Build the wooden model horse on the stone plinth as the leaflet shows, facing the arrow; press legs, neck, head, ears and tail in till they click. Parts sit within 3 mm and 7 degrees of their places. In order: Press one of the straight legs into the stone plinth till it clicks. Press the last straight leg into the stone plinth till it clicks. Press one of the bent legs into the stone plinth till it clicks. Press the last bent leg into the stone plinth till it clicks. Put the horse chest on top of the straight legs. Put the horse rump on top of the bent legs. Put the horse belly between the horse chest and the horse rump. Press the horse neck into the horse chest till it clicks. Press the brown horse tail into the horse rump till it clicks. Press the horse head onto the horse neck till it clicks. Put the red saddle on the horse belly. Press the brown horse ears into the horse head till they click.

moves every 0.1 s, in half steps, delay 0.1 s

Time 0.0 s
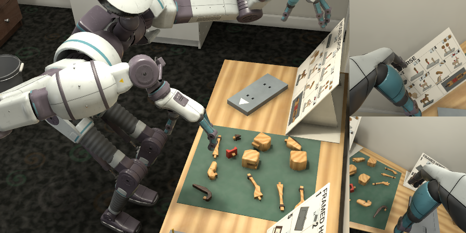C542 R493754511500600500591500459119t521487652i530630654m506630655e357716495 L599746646501600500409500541119t521513652i530370654m506370654e558776730

hold
R500496500 L500496500
R500486500e498486502 L500486500e498488498
R498474502e497472503 L498472502e497476497
R498464502e495458505 L498460502e494464499
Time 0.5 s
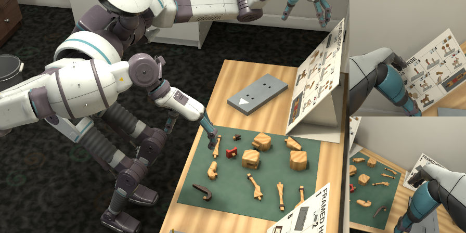C542 R493751511500600500591500459119t521487652i530630654m506630655e357713495 L599742646501600500409500541119t521513652i530370654m506370654e558773729

R498454502e497450505 L498454502e495458497
R500446500e496444507 L500446500e497452493
R500448500e496446507 L500450498e497456493
R500456498e497450505 L500456498e497460495
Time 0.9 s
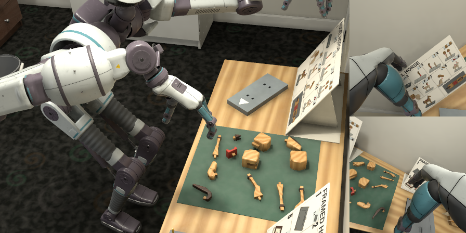C542 R493741511500600500591500459119t521487652i530630654m506630655e356701497 L599731646501600500409500541119t521513652i530370654m506370654e557763728

R500458498500500498500e495454505 L500458500500500498500e495462497
R500458500e495452505 L500458502e494460499
R500454502e497448505 L498452502e496456499
R500456502e499450504 L500454500e496458499
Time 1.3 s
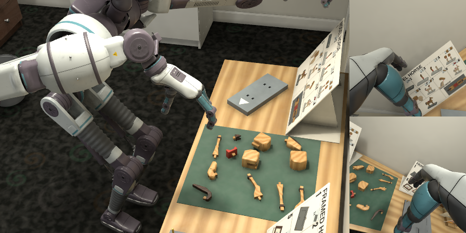C542 R493730511501600500591499460119t521487652i530630654m506630655e355690498 L599720646501600500409501541119t521513652i530370654m506370654e556754728

R500458500e499450504 L500458500e494460499
R500454498e499448506 L500456500e495458497
R500454500e499448506 L500454500e495458497
R500454500e499448506 L500454500e495458497
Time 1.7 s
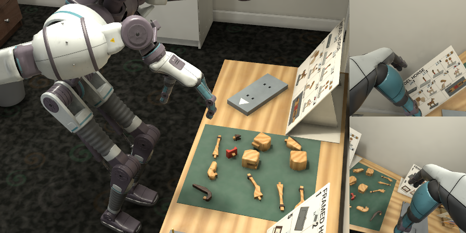C542 R493720511501600501591499460119t521487652i530630654m506630655e355679499 L599711646501600500409501541119t521513652i530370654m506370654e555745727

R500454500e497448505 L500456500e495458497
R500458500e497448505 L500458498e493460496
R500458500498500500500e497446505 L500458498e493460496
R500460500e499446506 L500460500e490462498
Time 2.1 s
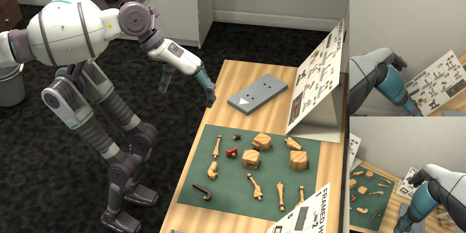C542 R493712511501600500591499459119t521487652i530630654m506630655e354668500 L599703646501600500409501541119t521513652i530370654m506370654e554736726

R500468500500500500500e499446504 L502470500e490468500
R502480500e500456502 L502482500e487478501
R502494498 L502496498500500502500
R502502498502500502500 L502504498
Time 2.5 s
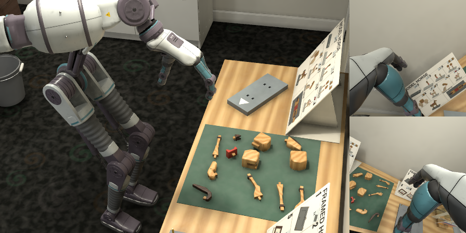C542 R493707511501600500591499459119t521487652i530630654m506630655e354659501 L599698646501600500409501541119t521513652i530370654m506370654e552731726

hold
hold
hold
R498498502
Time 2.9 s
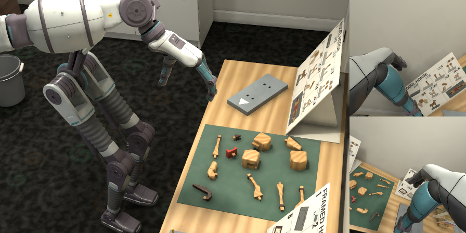C542 R493708511500600501591500460119t521487652i530630654m506630655e355658501 L599699646500600500409500541119t521513652i530370654m506370654e552731725

Ri499500500m500498500
Ri497500500m500476498
Ri494500500m501446482
Ri493500499m502433454
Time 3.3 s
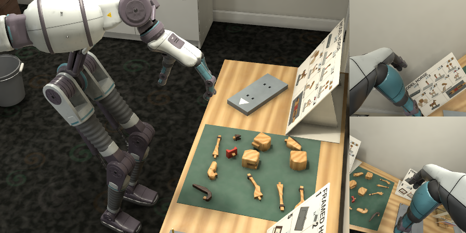C542 R493708511500600501591500460109t521486652i527630653m506603651e355658501 L599699646500600500409500541119t521513652i530370654m506370654e552731726

Rm502452449
Rm502479463
hold
Rm500498492
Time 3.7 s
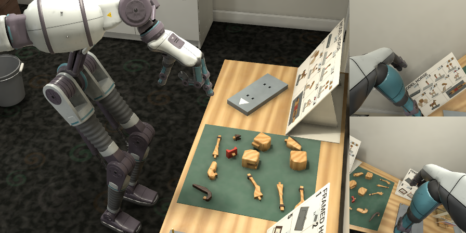C542 R493708511500600501591500459083t521486652i522626654m508555599e355658501 L599699646501600500409500541119t521513652i530370654m506370654e552731726

Ri499499500m500500494
R506516510502496498500t500503501i499496500 L496508501505506503500e500490508
R517542526507490497500t500507501i500493500 L491520504514514509500e499472522
R524574540509486498500t500510501i500493499 L489546512519524514500e493466550
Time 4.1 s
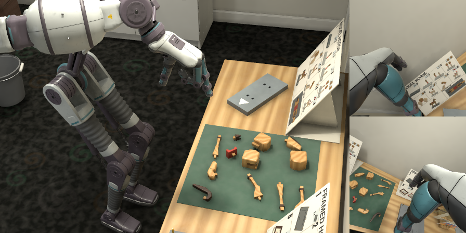C542 R495714515501600504593500464074t522491653i521617656m508555593e356660500 L598702647497600508412493547119t521513652i530370654m506370654e552729728

R529598547511484498500t500511501i500493499 L489578520519532516500e481474576
R532612552511484496500t500510500i500493499 L492606527513538517500e470484600
R533612554511486496500t500510500i500492500 L495612532503538515500e460486610
R529614555509488498500t500511500i500490500 L499614534493538513500e456514597
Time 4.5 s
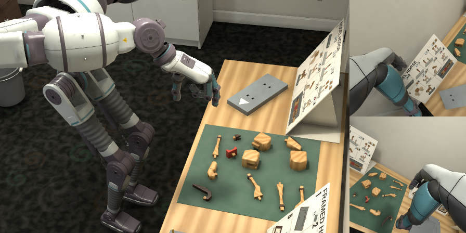C542 R502737526501599511597502474056t522505653i522607655m508555593e364664496 L596724653489598518429480567119t521514652i530370654m506370654e547724746

R529612555509490496500t500511500i500489500 L503612533485538511500e454542578
R528616557509492496500t500511500i500489500 L508616530481538512500e455558564
R528614557507494497500t500510500i500489500 L510612529479536512500e455556556
R526608557505496497500t500510500i501489500e588502489 L511602527479532512500e463558537
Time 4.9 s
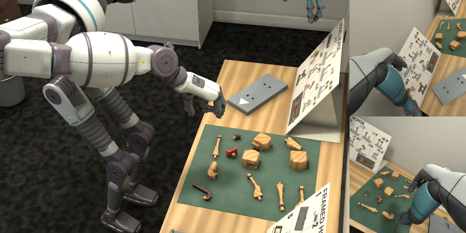C542 R507761539501599517598502480036t522518653i522594655m508554593e380663493 L597747658486598510452484586119t521514652i530370654m506370654e537734760

R525598555505498497500t500509500i501489500e592500493 L509584523479528512500e471554522
R521596554505502497500t500510500i501489500e601500497 L508572518483524511500
R522598560503504497500t500510500i501495500e613514498 L507560514486520509500
R523602564501506496500t500510500i501495500e621530498 L506548510488516508500
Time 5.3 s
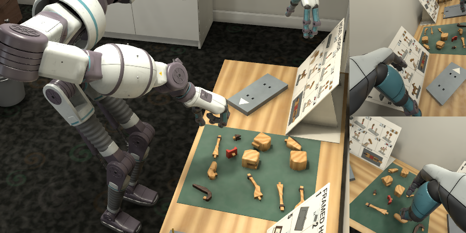C542 R512782551503598519598502478019t521529654i523583655m508554593e403663492 L598761662479598501469492595119t521514652i530370654m506370654e533743763

R521598562501508496500t500503499i500495499e615546498 L503530505
R518586559501510496500i499500500e597564497 L502508500498502502500
R512582556498514498500t500502500i500499500 L498500500
R510582555497516497500t500504499i500497499
